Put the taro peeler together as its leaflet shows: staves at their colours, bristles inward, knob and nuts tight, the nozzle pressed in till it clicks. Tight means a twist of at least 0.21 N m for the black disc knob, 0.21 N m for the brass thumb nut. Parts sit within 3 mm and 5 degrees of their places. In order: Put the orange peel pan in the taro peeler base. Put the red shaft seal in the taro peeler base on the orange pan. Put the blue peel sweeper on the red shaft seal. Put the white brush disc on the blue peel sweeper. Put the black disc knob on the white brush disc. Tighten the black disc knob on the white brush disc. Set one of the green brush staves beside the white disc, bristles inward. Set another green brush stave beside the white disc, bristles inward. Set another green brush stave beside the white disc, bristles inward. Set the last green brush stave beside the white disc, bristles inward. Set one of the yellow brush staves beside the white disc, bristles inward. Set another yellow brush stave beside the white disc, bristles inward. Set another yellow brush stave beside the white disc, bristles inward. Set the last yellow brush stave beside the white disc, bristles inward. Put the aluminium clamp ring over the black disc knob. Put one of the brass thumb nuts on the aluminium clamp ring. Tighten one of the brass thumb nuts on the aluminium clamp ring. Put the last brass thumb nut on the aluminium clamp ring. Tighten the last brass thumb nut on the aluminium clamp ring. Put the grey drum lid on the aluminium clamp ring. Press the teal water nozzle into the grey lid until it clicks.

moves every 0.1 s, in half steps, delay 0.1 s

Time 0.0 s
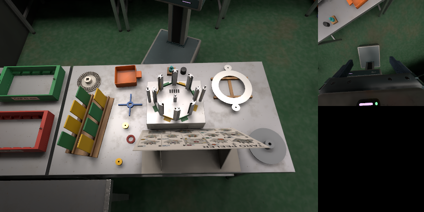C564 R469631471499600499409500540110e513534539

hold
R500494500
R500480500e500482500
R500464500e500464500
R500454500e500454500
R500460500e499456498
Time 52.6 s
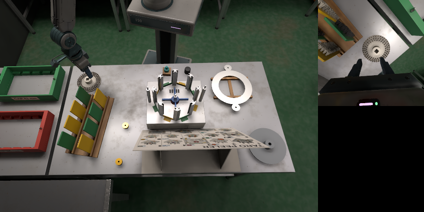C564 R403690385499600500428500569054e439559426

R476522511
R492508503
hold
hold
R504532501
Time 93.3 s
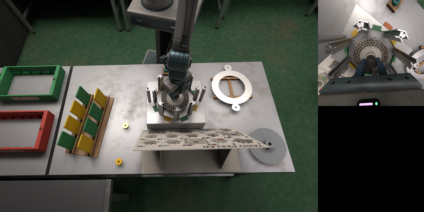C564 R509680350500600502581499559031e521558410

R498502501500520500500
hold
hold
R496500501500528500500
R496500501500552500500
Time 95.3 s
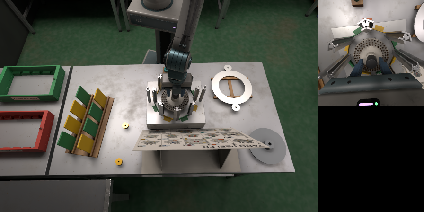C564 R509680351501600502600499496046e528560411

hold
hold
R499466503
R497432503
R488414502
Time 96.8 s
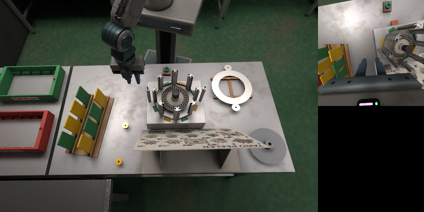C564 R464659355507600501599493490026e502549414

R374526510499506496500
R370528511499506496500
R369530510501506496500
R371536509501504496500
R373540508498504494500
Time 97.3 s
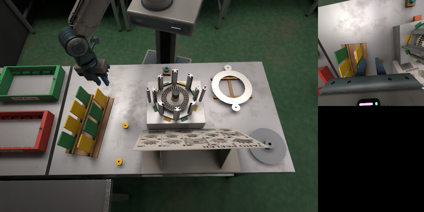C564 R432666358511599500598489486026e482558405

R378538509498506494500
R386534510
R411530507499504498500
R442528504
R471516502
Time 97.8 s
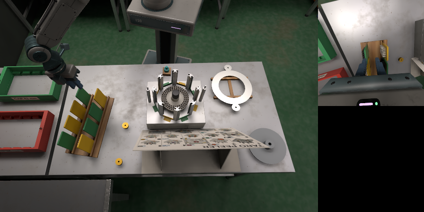C564 R402675360516599499597485482026e459573401

R492506501500500500500
hold
hold
R507524502500498500500
R511548502498496501500
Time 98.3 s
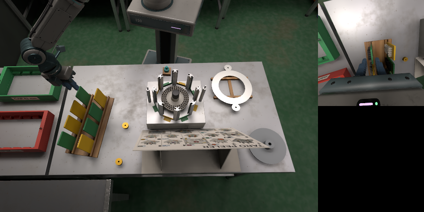C564 R399678361516599499597484481026e456576400

R511552500
R506538500
R504520499
hold
R502504499500500500474
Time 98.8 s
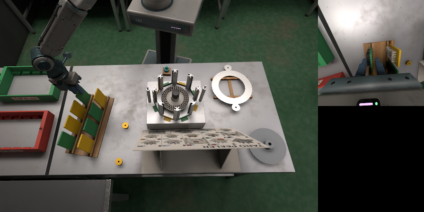C564 R400687361516599499597484483026e455579399

hold
hold
hold
hold
hold
R496470501
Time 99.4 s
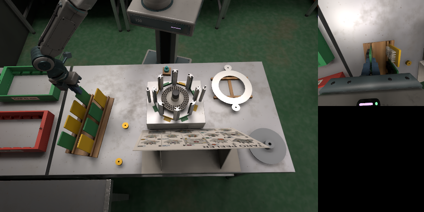C564 R401687361516599499597484483005e456579399

R494432502500498500500
R505394502499492503500
R525382504499484503500
R553382506497468503500
R578392510495452504500
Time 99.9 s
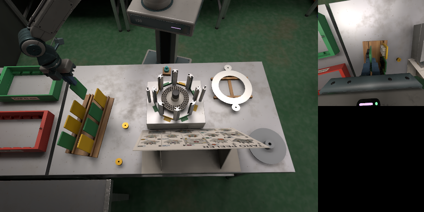C564 R403666361514599499599486491005e460568403

R597408509493440505500
R610422509495434504500
R619436512495430504500
R628444517494426507500
R631454520494424507500
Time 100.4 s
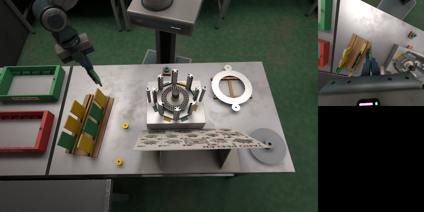C564 R429645363510600500588492546005e478546418

R631462520496424506500
R630470516497422503500
R629476515497422503500
R633482513496422506500
R637486514498422505500
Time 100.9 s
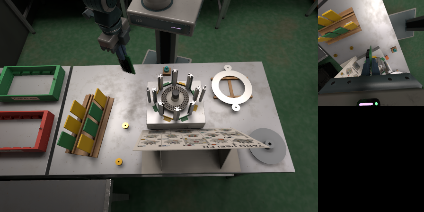C564 R463636366504600500538498593005e491533436

R638492511498420505500
R633500509499422504500
R615514507499432504500
R590526507499446503500
R553534504501468502500
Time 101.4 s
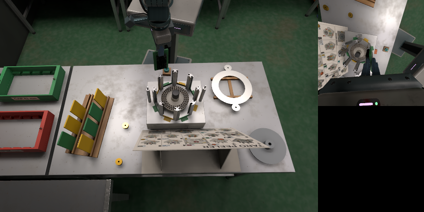C564 R497636367499600499472500596005e498530444

R522534503500486500500
R504522499
R500508500
hold
hold
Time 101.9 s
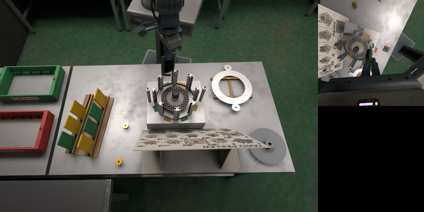C564 R502642367499600499463500593005e500531441

hold
R499502498
R499504496
R499506496
R499510498
R500512500
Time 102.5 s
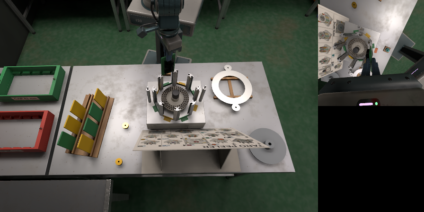C564 R502643367499600499463500593005e500532440

R500512500
hold
hold
R501500502
hold
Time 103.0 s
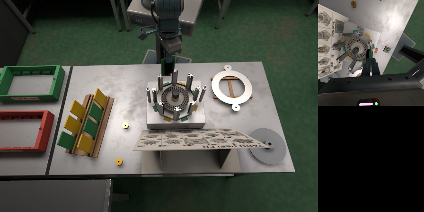C564 R502645367499600499463500593005e501532439

R500504500
R500530500
R501560502
R500580500
R498584501
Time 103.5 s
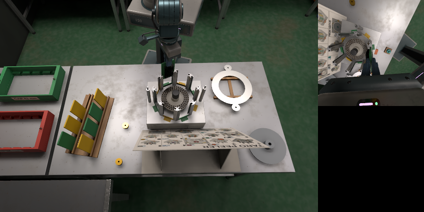C564 R502653367499600499463500593005e501534436

R498578501
R500564500
R501546502
R499530503
R498514501
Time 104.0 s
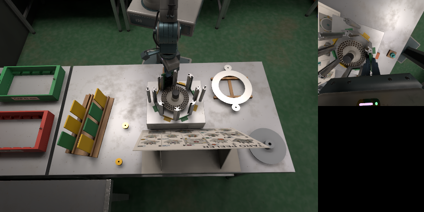C564 R502670367499600499463500593005e503541424

R497504499500500500515
hold
hold
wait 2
R500502500
hold
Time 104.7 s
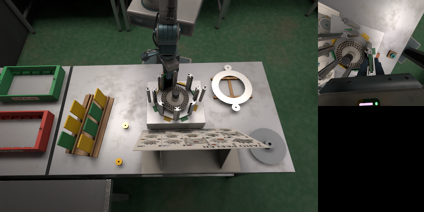C564 R501671367499600499463500593020e503542423

R500502500
hold
R500496500
R499470498
R494442496500498500500
R473434491499492498500
R449448483501484497506
R415474465501472496500
